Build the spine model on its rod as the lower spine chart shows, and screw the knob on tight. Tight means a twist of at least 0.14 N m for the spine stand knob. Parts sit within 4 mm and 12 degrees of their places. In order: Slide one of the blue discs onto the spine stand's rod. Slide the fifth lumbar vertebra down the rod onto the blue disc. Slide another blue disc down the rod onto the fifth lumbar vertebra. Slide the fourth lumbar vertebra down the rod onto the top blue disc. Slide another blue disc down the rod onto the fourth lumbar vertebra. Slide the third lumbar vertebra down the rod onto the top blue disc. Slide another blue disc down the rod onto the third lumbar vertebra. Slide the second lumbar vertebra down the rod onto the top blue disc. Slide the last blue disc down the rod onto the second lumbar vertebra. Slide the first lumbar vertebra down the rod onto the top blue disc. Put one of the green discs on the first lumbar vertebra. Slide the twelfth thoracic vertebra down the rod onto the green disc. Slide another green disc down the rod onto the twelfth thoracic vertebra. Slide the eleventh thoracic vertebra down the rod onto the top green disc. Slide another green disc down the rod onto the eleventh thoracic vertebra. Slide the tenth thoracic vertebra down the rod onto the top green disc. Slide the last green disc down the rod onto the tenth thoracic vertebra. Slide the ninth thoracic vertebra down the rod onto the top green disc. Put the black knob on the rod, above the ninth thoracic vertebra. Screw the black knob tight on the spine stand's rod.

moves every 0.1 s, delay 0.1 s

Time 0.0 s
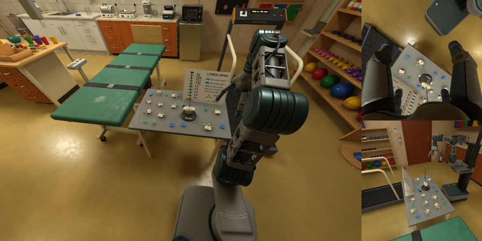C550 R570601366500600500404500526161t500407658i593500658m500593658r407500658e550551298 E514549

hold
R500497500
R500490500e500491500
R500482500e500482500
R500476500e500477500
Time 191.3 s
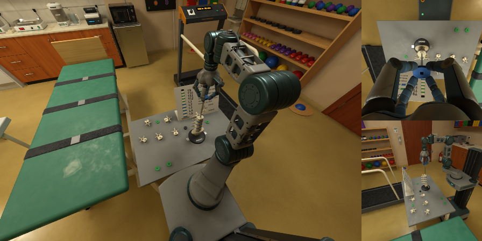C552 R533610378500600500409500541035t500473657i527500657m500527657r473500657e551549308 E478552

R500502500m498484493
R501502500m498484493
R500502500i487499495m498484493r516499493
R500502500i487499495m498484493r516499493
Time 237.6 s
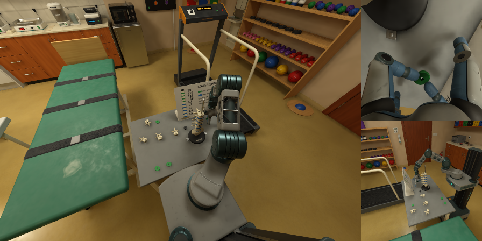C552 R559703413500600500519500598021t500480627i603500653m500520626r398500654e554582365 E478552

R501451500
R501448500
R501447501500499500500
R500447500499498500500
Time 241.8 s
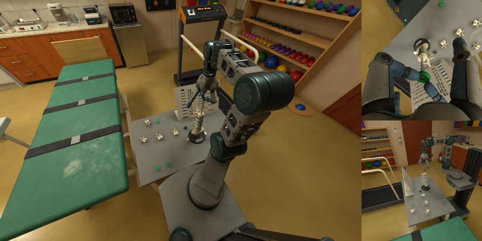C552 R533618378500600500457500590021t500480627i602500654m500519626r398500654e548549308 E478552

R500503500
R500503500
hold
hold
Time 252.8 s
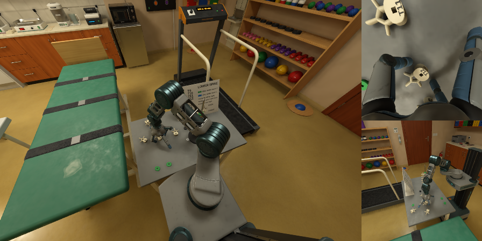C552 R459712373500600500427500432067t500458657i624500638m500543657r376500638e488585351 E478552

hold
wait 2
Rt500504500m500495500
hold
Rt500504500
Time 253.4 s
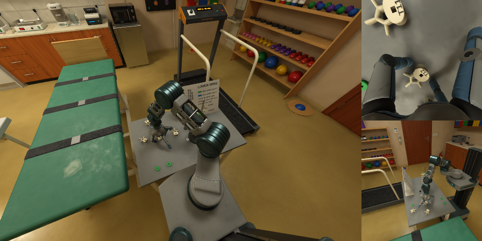C552 R459712373500600500427500432059t500461657i624500638m500539657r376500638e487585350 E478552

Rt500504500m500496500
Rt500504500m500496500
Rt500504500m500496500
Rt500504500m500496500
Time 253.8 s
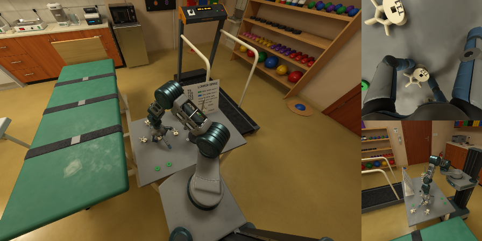C552 R459712373500600500427500432052t500465657i624500638m500535657r376500638e487585351 E478552

Rt500504500m500496500
Rt500504500m500496500
Rt500504500m500496500
Rt500504500m500496500
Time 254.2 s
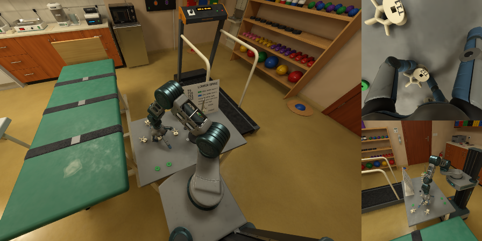C552 R459712373500600500427500432041t500470657i624500638m500530657r376500638e487585351 E478552

Rt500504500m500496500
Rt500504500m500496500
Rt500501499m500498499
Rt500505497i496500503m500491496r502500502
Rt500510496i493500506m500484493r506500505
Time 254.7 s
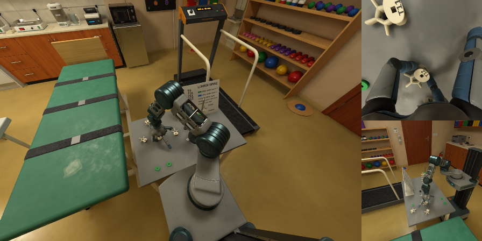C552 R459712373500600500427500432038t500472657i624500638m500529657r376500638e487585351 E478552

Rt500511495m500482492r507500506
Ri493500505r507500506
Ri493500505r507500505
Rt500510496i493500505r507500505
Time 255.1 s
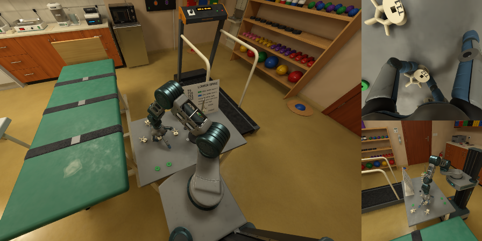C552 R459712373500600500427500432035t500474656i616500644m500527657r383500644e487585350 E478552

Ri493500505r507500505
Ri493500505r507500505
Ri493500504r507500505
Ri493500504
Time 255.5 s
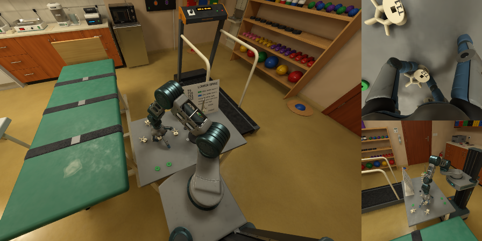C552 R459712373500600500427500432035t500474656i608500650m500527657r392500650e487585350 E478552

Ri492500504r501500501
Ri493500504r497500498
hold
R500499500
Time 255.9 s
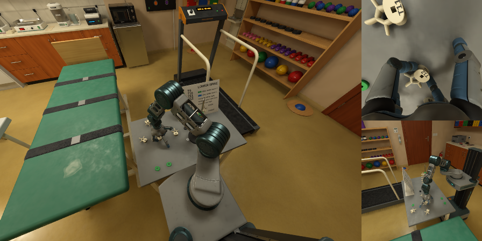C552 R459712373500600500427500432035t500474656i600500655m500527657r393500652e487585350 E478552

R500495500
R501489500
R501479500
R501469500
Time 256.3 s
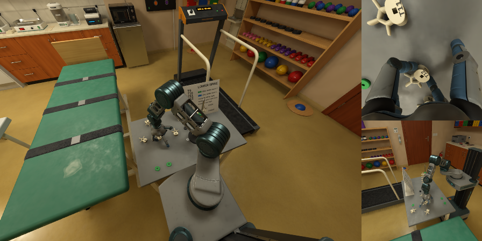C552 R459709373500600500427500432035t500474656i598500656m500527657r392500651e489582349 E478552

R501459500500501500500
R501452500500502500500
R500448500500503500500
R501447499500503499500
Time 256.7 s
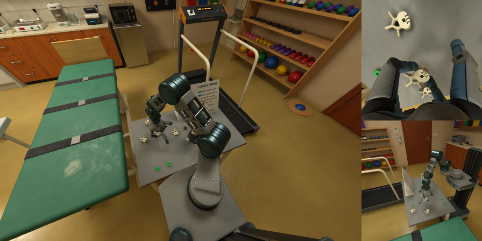C552 R459691373499600500425500433035t500474656i598500656m500527657r392500651e497569343 E478552

R502447500499504499500e524478483
R504448500499504499500
R507448501499504500500
R508448501500504500500
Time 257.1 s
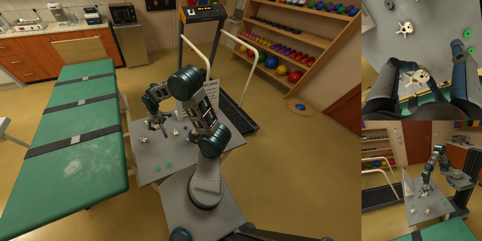C552 R460668373500600500422500438035t500474656i598500656m500527657r391500651e507559336 E478552

R509448501500504499500
R510447501499504499500
R511447501499504499500
R513447501500504500500
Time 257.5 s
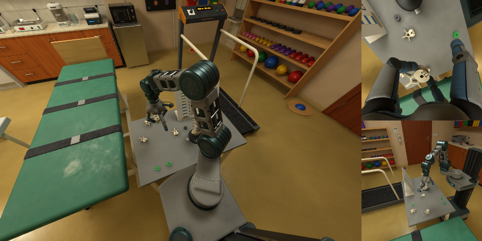C552 R465647373500600500418500442035t500474656i598500656m500527657r391500651e517554329 E478552

R516448501500504500500
R519449502499504499500
R522451503499504499500
R525454503500504499500
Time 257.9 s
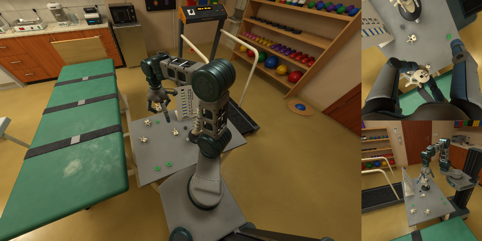C552 R471625373500600500415500447035t500474656i598500656m500527657r391500651e525551323 E478552

R529456503500504500500
R533459504499504500500
R538464505499503499500
R542468505499504499500
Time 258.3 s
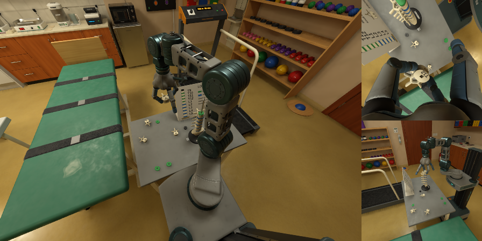C552 R484607374500600500412500452035t500474656i598500656m500527657r391500651e532550319 E478552

R545472504500504500500
R547476504500504500500e521499493
R549481505500504499500
R551486506500504499500
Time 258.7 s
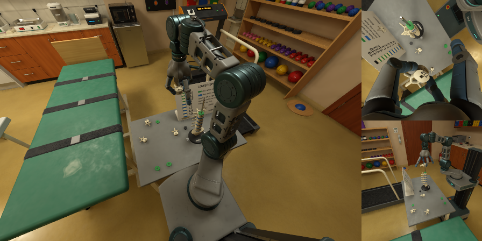C552 R506595376500600500410500457035t500474656i598500656m500527657r391500651e540549315 E478552

R551493505500503500500
R551500505499503500500t500509497i499500500m500482492
R546514505
R536526504500501499500
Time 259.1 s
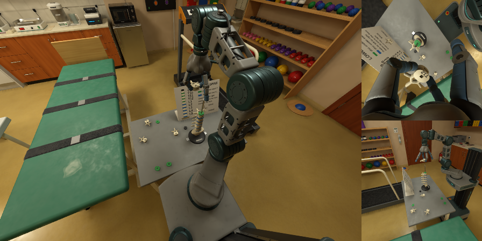C552 R527596378499600500408499461035t500473657i597500656m500527657r391500651e547549312 E478552

R522531501
R511529499
R504522499
R501512500
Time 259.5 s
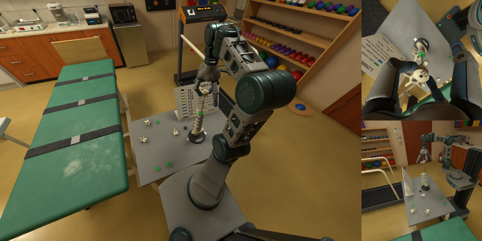C552 R533607378500600500408500461035t500473657i597500656m500527657r391500651e550549308 E478552

R500505500
hold
hold
hold
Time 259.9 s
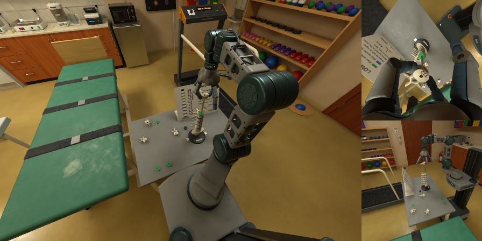C552 R533609378500600500408500461035t500473657i597500656m500527657r391500651e550549308 E478552

hold
R499500499
R499500499500499500500
hold
R500501500
R500502500
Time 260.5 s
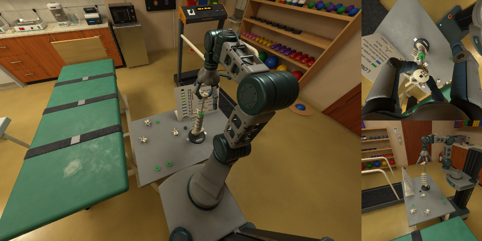C552 R533609378500600500408500460035t500473657i597500656m500527657r391500651e550549308 E478552

R500502500
R500502500
R500503500
hold
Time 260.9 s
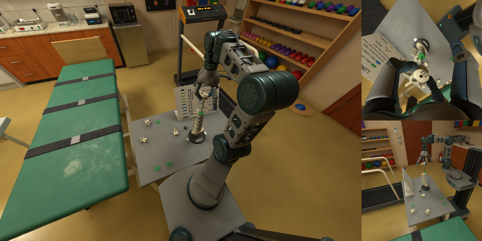C552 R533610378500600500408500460035t500473657i597500656m500527657r391500651e550549308 E478552

R500502499
hold
R500500500
hold
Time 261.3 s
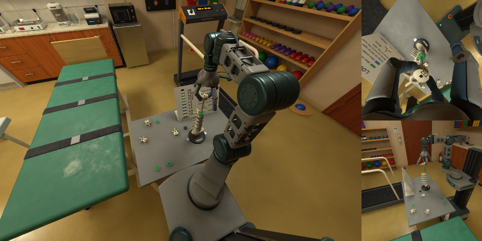C552 R533611378500600500408500460035t500473657i597500656m500527657r391500651e550549308 E478552

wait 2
R500501500
R500503500
R500504499
R500504499
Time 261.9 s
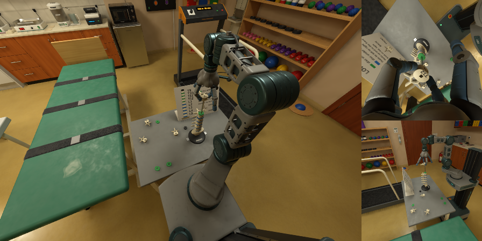C552 R533612378500600500408500460035t500473657i597500656m500527657r391500651e550549308 E478552

R500503500
R500503500t500509497m500486494
R501503500t500505498m500491496
R500504500t500504499i501500500m500493497r499500499
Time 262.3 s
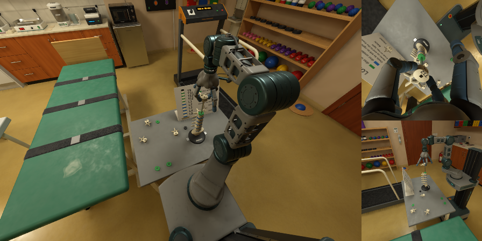C552 R533613378500600500408500460035t500473657i597500656m500527657r391500651e550549308 E478552

R500504500i502500499
R500504500i502500499r498500499
R500504500i502500499
R500504500
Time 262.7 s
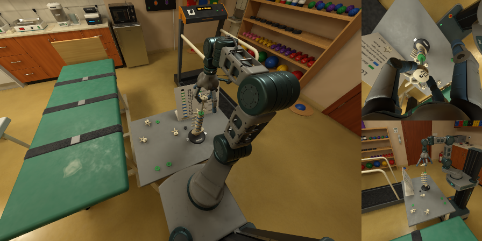C552 R533615378500600500408500460036t500473657i599500655m500527657r390500650e550549308 E478552

R500503500
R500503500
R500503500
R500503500
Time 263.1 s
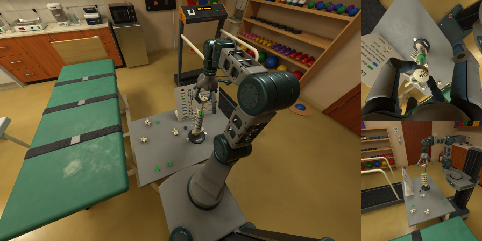C552 R533616378500600500408500460036t500473657i600500655m500527657r390500649e551549308 E478552

R500502500
hold
hold
R500502500
R499505500
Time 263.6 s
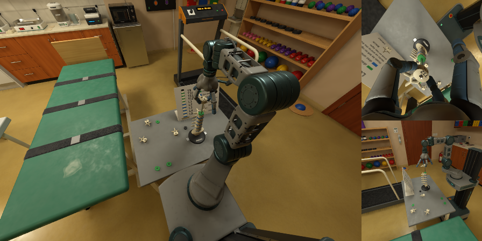C552 R533617378500600500408500460036t500473657i600500655m500527657r390500649e551549308 E478552

R499509500
R500512500
R500515500
R500516501
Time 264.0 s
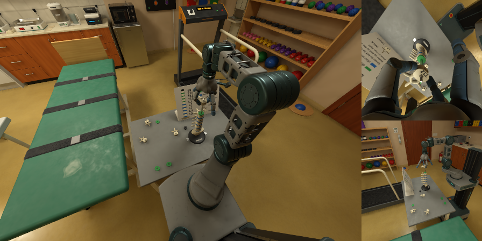C552 R533621378500600500408500460036t500472657i600500655m500527657r390500649e551549308 E478552

R500517500
R500517500
R500515500
R500512499
